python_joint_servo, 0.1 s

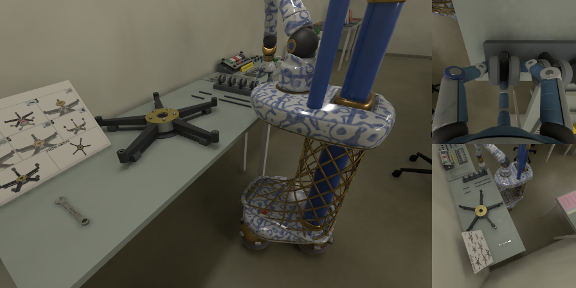R joints 31 37 -19 125 30 23 -45, 307 -276 847, 0 0 -100, 87 -49 0, 35, tips 0 -31 145, 27 17 145, -12 7 144. Torso joints 577. Base. Camera -193 917 1296, 50 -66 -56, -81 -58 -3
arm.servo_j([0.550, 0.648, -0.329, 2.174, 0.521, 0.393, -0.792])
arm.gripper.move(0.035)
arm.move_thumb(0.000, -0.031, 0.145)
arm.move_index(0.027, 0.017, 0.145)
arm.move_middle(-0.012, 0.007, 0.144)
torso.move(0.577)
base.move(0.000, 0.000, 0.000)

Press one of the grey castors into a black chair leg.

arm.servo_j([0.532, 0.620, -0.349, 2.181, 0.506, 0.416, -0.778])
arm.gripper.move(0.020)
arm.move_thumb(0.000, 0.005, 0.125)
arm.move_index(-0.016, -0.009, 0.112)
arm.move_middle(0.026, -0.014, 0.106)
